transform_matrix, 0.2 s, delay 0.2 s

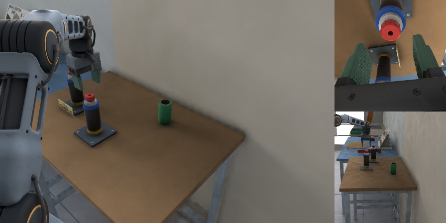R 550 299 230, 1 0 -100, -98 20 -1, 60. Base. Camera -12 -326 662, 72 39 -57, 49 -87 3
matrix: -0.200 -0.980 0.006 0.550 -0.980 0.200 0.000 0.299 -0.002 -0.005 -1.000 0.230; gripper: 0.060
base: 0.000 0.000 0.000

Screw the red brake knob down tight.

matrix: -0.200 -0.980 0.004 0.550 -0.980 0.200 -0.001 0.299 0.000 -0.004 -1.000 0.257
